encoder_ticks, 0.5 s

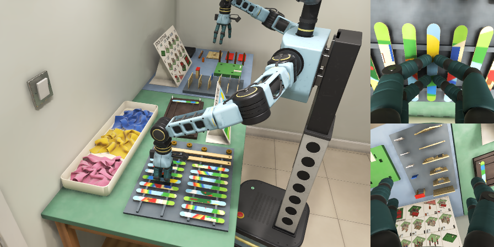R joints 90 48 -65 91 -89 115 133, 495 -252 321, 0 0 -100, 0 100 0, 112, tips 19 -66 131, 19 66 131, -19 66 131, -19 -66 131. L joints 75 90 -102 83 -86 63 101, 359 580 31, 0 0 -100, -33 94 0, 2, tips 18 10 129, 19 -8 129, -19 -9 129, -19 9 130. Torso joints 713. Base. Camera -69 1231 798, 39 -74 -56, -88 -48 2
3073,2591,1307,3083,1030,3356,3566,112,19,-66,131,19,66,131,-19,66,131,-19,-66,131,2902,3077,883,2989,1067,2761,3194,2,18,10,129,19,-8,129,-19,-9,129,-19,9,130,713,0,0,2048

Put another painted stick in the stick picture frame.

3073,2592,1307,3084,1031,3356,3566,112,19,-66,131,19,66,131,-19,66,131,-19,-66,131,2915,3095,904,3018,1053,2796,3208,0,19,4,126,19,2,124,-19,2,124,-19,-3,124,713,0,0,2048
